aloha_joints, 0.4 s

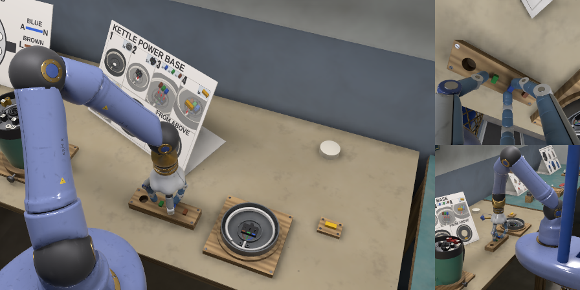R joints -44 37 -53 132 54 36 34, 395 -10 45, 0 0 -100, 10 -100 0, 36, tips 0 -45 147, 14 8 147, -14 9 147. Torso joints 528. Base. Camera -231 -458 1117, 60 30 -74, 45 -89 1
[-0.774, 0.647, -0.927, 2.306, 0.943, 0.635, 0.596, 0.25, 0.000, -0.045, 0.147, 0.014, 0.008, 0.147, -0.014, 0.009, 0.147, 0.528, 0.000, 0.000, 0.000]

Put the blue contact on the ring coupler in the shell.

[-0.790, 0.635, -0.948, 2.305, 0.920, 0.647, 0.614, 0.15, 0.000, -0.045, 0.147, 0.011, 0.008, 0.146, -0.010, 0.008, 0.146, 0.528, 0.000, 0.000, 0.000]
